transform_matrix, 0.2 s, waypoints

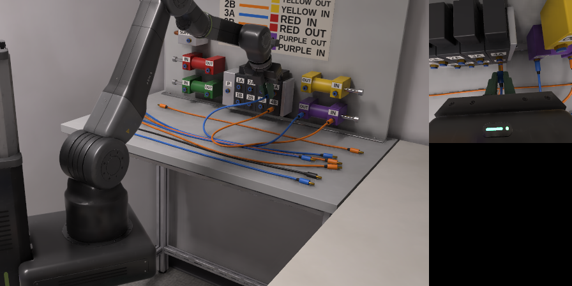R 689 311 116, 42 28 -87, 56 -83 0, 12. Base. Camera -150 -1106 565, 39 85 -36, 91 -41 4
matrix: 0.720 0.555 0.416 0.689 0.482 -0.832 0.276 0.311 0.499 0.002 -0.867 0.116; gripper: 0.012
base: 0.000 0.000 0.000

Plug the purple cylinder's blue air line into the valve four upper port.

matrix: 0.720 0.556 0.417 0.694 0.482 -0.831 0.276 0.314 0.500 0.002 -0.866 0.116; gripper: 0.000
